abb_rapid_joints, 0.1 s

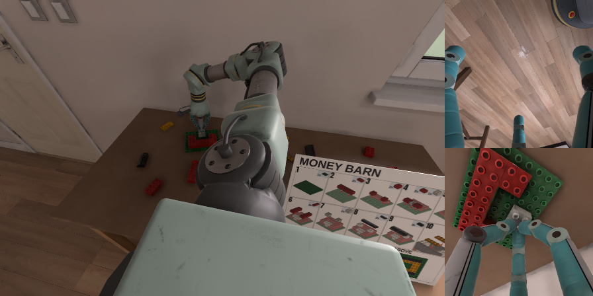R joints 65 97 -90 83 -106 78 -148, 267 -682 814, 0 0 -100, 34 -94 0, 4, tips 0 -14 148, 7 4 146, -7 4 146. L joints 110 39 66 113 -71 -115 -27, 50 606 1049, 0 0 -100, 0 -100 0, 142, tips 0 82 147, 71 -41 147, -71 -41 147. Torso joints 330. Base. Head -78 47. Camera 40 -78 1364, 14 -66 -73, -98 -21 0
T_ROB_R: MoveAbsJ [65.4,97.0,-89.9,82.6,-105.6,78.0,-148.0], vmax, fine, tool0;
T_ROB_R: g_MoveTo 3.8;
T_ROB_R: Set_thumb [0.0,-13.7,147.8];
T_ROB_R: Set_index [7.4,3.9,146.1];
T_ROB_R: Set_middle [-6.8,3.5,146.2];
T_ROB_L: MoveAbsJ [110.1,38.6,66.1,112.9,-70.5,-115.0,-27.4], vmax, fine, tool0;
T_ROB_L: g_MoveTo 142.1;
T_ROB_L: Set_thumb [0.0,82.0,146.6];
T_ROB_L: Set_index [71.1,-41.0,146.5];
T_ROB_L: Set_middle [-71.1,-41.0,146.5];
Set_torso [330.1];
Set_base [0.0,0.0,0.0];
Set_head [-77.8,47.2];

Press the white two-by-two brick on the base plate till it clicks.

T_ROB_R: g_MoveTo 0.0;
T_ROB_R: Set_thumb [0.0,-6.4,145.8];
T_ROB_R: Set_index [5.8,3.3,145.5];
T_ROB_R: Set_middle [-5.1,2.9,145.6];
Set_base [-0.2,0.1,0.0];
